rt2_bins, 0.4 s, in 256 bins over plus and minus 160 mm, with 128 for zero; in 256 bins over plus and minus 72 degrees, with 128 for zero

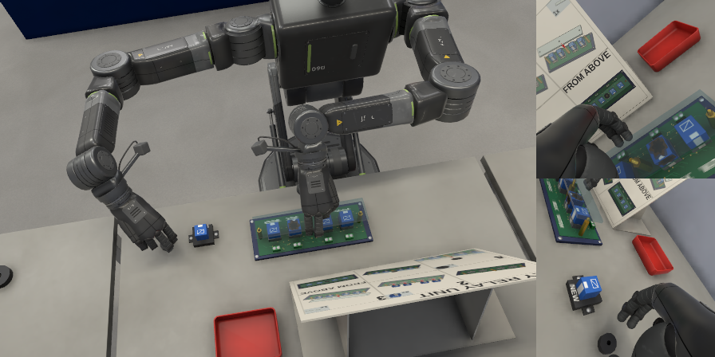R 492 -484 57, 0 -1 -100, 76 65 -1, 40, tips 14 19 125, 24 74 125, 6 74 125, -10 40 66, -22 39 59. L 515 -147 71, 0 0 -100, -100 0 0, 49, tips 15 -15 124, 23 -78 126, 6 -78 125, -10 -43 56, -22 -41 51. Base. Camera 940 -235 923, -54 1 -84, 14 99 -8

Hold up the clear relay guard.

0 128 130 128 128 128 128 150 128 128 128 128 128 128 128 128 128 128 128 128 128 128 128 128 128 128 128 128 128 166 128 128 128 128 128 128 128 128 128 128 128 128 128 128 128 128 128 128
